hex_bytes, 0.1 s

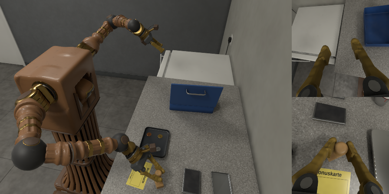R 44 756 440, 71 65 -26, -34 0 -94, 20. L 82 547 1157, 74 67 8, 10 1 -100, 50. Camera 814, -1 63 78, 100 1 0

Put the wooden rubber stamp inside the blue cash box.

8637ED796800800800FFF8008008008008008007F7
